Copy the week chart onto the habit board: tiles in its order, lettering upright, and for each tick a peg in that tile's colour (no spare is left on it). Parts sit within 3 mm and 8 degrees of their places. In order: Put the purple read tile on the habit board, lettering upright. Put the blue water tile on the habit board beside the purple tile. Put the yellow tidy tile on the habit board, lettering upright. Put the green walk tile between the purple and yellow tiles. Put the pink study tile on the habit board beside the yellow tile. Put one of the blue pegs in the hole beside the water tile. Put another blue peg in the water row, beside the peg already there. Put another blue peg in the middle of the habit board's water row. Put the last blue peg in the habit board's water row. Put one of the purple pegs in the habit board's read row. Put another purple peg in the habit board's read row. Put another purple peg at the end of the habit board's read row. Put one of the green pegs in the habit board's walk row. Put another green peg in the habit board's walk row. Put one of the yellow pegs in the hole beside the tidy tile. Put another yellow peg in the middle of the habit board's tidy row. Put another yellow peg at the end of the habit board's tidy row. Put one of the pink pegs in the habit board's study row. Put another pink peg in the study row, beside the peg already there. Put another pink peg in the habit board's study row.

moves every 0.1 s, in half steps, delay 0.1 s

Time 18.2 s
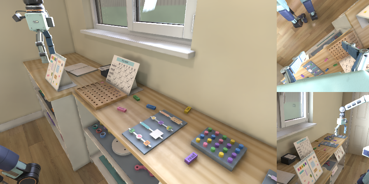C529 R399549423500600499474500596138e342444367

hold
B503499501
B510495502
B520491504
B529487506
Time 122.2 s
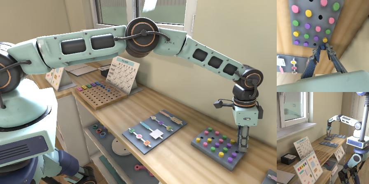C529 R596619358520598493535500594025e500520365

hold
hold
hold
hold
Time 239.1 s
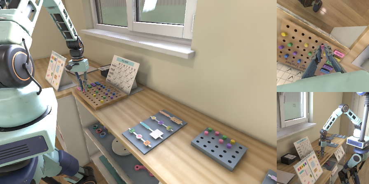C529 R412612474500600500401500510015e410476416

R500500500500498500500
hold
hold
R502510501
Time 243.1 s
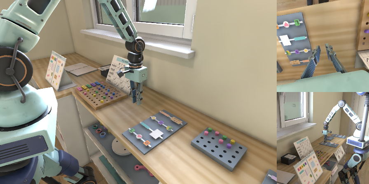C529 R500607420500600500430500572024e456467391

R591500446500522500500
R591500446499522497500
R591500446499520497500
R589500445500520500500
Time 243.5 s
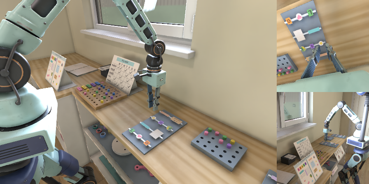C529 R520607408500600500443500582024e466472386

R592500444500522500500
R591500446501522498500
R591500446501520498500
R589500445501520498500
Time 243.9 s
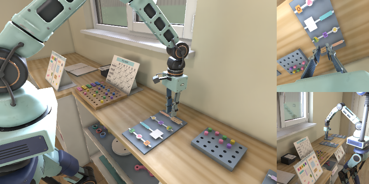C529 R540607395500600500457500590024e477480380

R591500446501522498500
R590500447501522498500
R588500447498520499500
R574508454498518499500
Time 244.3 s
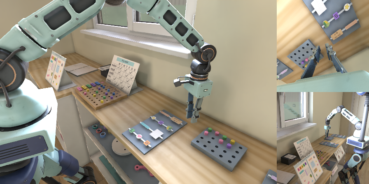C529 R560607383499600500473500596024e487491374

R554522467501516498500
R533526479501512498500
R514522493501506498500
R503514499
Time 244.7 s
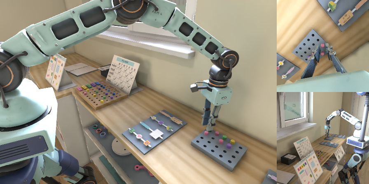C529 R570611377499600500483500599024e493501371

R499506502
hold
hold
hold
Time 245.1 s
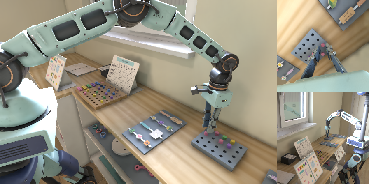C529 R570612377500600500483500599024e493501371

hold
R500512500
R500526500
R500528500500502500500
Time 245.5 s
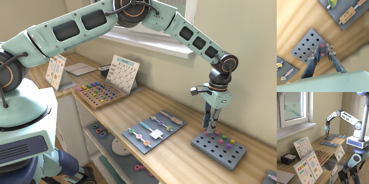C529 R570615377500600500483500599024e493502371

R500522500
R502518501
R502518501
R500512500
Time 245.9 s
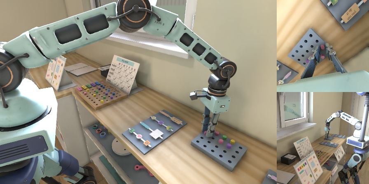C529 R570619377500600500484500599024e494505371

hold
R498502499500500500485
hold
hold
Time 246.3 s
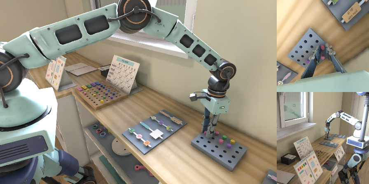C529 R570620377500600500484500599016e494505372

hold
hold
hold
R502498501
R502490501
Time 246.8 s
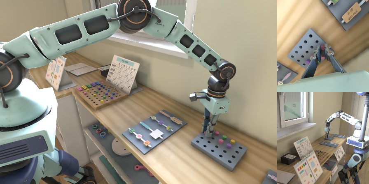C529 R570620377500600500484500599015e494505372

R500478500
R500466500
R500460500
R500464500
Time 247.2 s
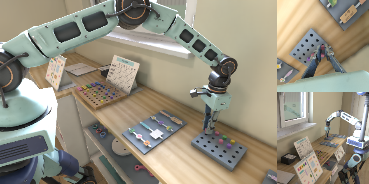C529 R570613377500600500484500599015e493501371

R498474499e491486507
R501486498
R500496500
hold
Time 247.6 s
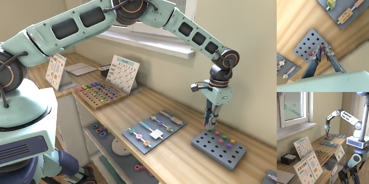C529 R570609377500600500484500599015e492499372

hold
R500500500
R497500501500498500500
R485496509500496500500
R467492521500492500500
R443488536500486500500
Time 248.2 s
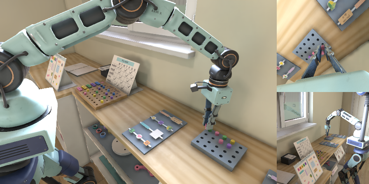C529 R568609378500600500482500598015e490495373

R421488547500480500500
R410492553498478499500
R405496555497478501500
R405498555499478502500
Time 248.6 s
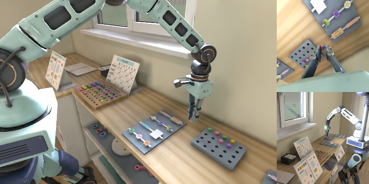C529 R550607389501600500467501595015e479482380

R406498555501476503500
R406500555499478502500
R406500555499478502500
R406500555499478502500
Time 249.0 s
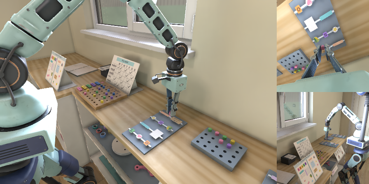C529 R530607401501600500452501588015e468473384

R405500555499478502500
R405500555499476502500
R406500555499476502500
R406500555501478503500
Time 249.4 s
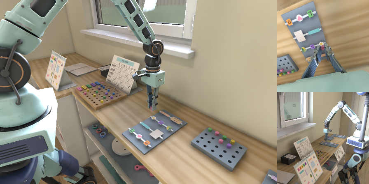C529 R509607413501600499437501577015e458468389

R405500555502478501500
R405500555500478500500
R405500555499478502500
R406500555499478502500
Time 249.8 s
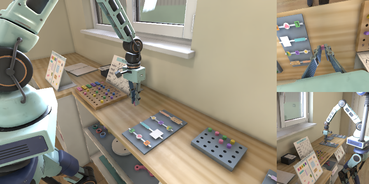C529 R488607425501600500425501566015e447465394

R407500554500478500500e447494527
R406500555502478501500e448496525
R405500555501476503500
R405500555499476502500
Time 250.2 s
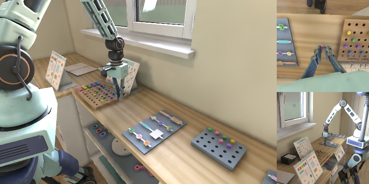C529 R467607438500600500414500552015e436464399

R406500555500478500500
R406500555502478501500
R405500555502478501500
R407500554500478500500
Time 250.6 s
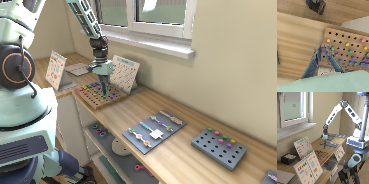C529 R447607450500600500407500536015e425465404

R405500555500478500500
R406500555501478503500
R410502553501478503500
R431512540502480501500
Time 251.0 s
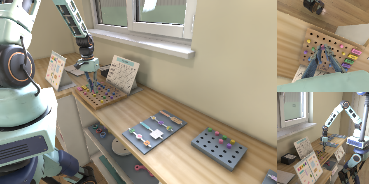C529 R426607462500600500402500520015e416469409

R451524527502484501500
R475526513502490501500
R494520504500496500500
R502510501
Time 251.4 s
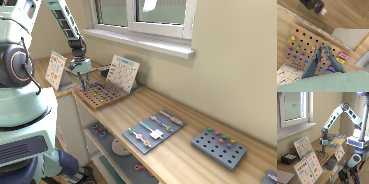C529 R417612467500600500400500509015e413473413

R502504501
hold
hold
hold
R500510500
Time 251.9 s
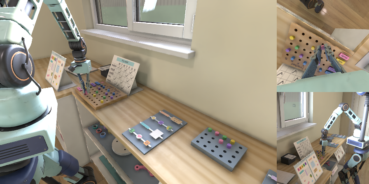C529 R417612467500600500400500509015e413473413

R500520500
R500522500
R500516500
R500514500
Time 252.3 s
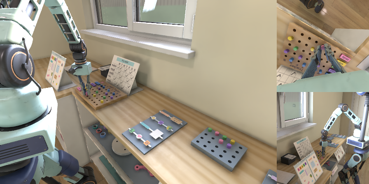C529 R417616467500600500400500509015e413476415

R500514500
R500514500
R500514500
hold
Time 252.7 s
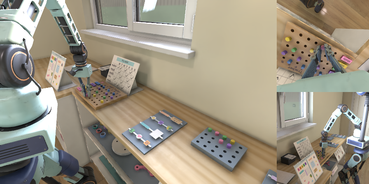C529 R417619467500600500400500509015e413478417

hold
R499504502500500500514
R500504500500500500509
hold
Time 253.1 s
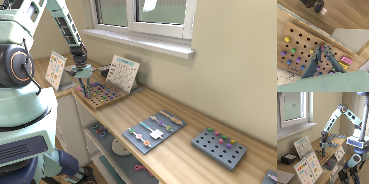C529 R417619467500600500400500509021e413478417

R502506501
R502496501
R500476500
R511454494500504500500
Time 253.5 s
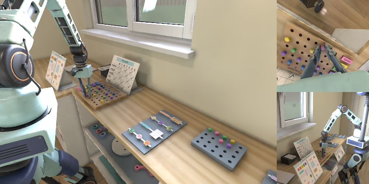C529 R417618467500600500400500509024e413476416

R530438480500508500500
R556448465500514500500
R578476451500520500500
R592496444500524500500
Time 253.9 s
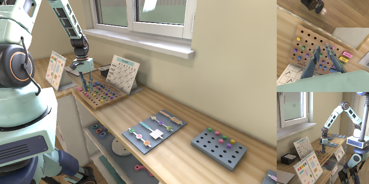C529 R426607462500600500402500517024e419467408

R594500443500526500500
R594500443498526499500
R594500443498526499500
R594500443498526499500e539492480
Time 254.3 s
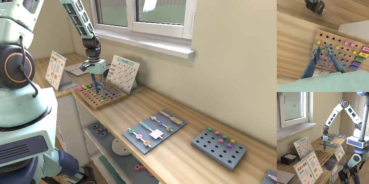C529 R447607449500600500407500536024e429464402

R593500442500524500500e539496480
R593500442500524500500e544496478
R594500443500524500500
R593500442498524499500
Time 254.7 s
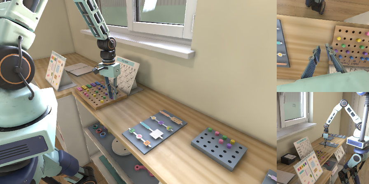C529 R467607436500600501415499553024e439463397

R593500442498526499500
R594500445500526500500
R594500445500524500500
R593500442499524497500
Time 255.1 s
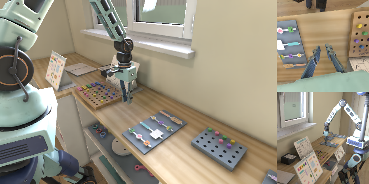C529 R488607423499600500427499569024e450465392

R593500440499526497500
R593500442500524500500
R594500443500524500500
R594500443501526498500
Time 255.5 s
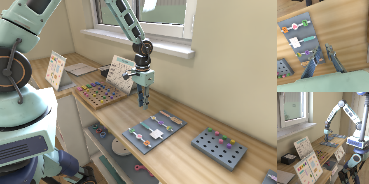C529 R508607410499600500441500581024e461468387

R593498442499526497500
R593500442498524499500
R593500442500524500500
R593500442501526498500
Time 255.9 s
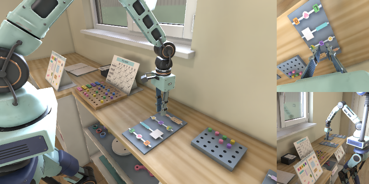C529 R529607398500600500458500591024e471474382

R593500442501526498500
R594500443501524498500
R595500441501524498500
R592500444500526500500e545554480
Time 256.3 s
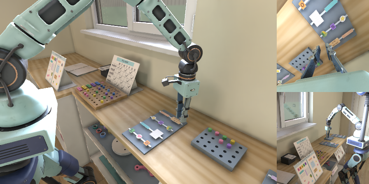C529 R549607384500600500476500597024e482484376

R592500444500526500500
R592500444501524498500
R593500440499524497500
R580508450499522497500
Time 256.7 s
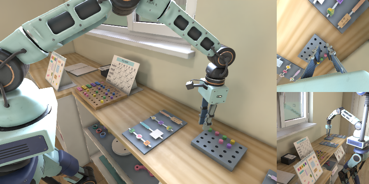C529 R569607372499600500495500600024e493499369

R559520464501520498500
R535524478502516496500
R517522492
R504516500499502497500
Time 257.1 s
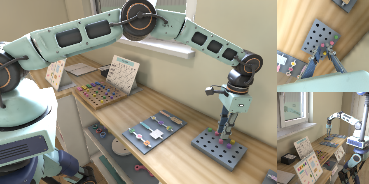C529 R580611365500600500509500600024e498511364

hold
hold
hold
hold
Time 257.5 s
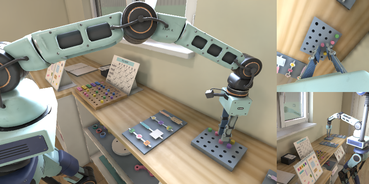C529 R580612365500600500509500600024e498511365

hold
R500512500
R499524497
R499526497
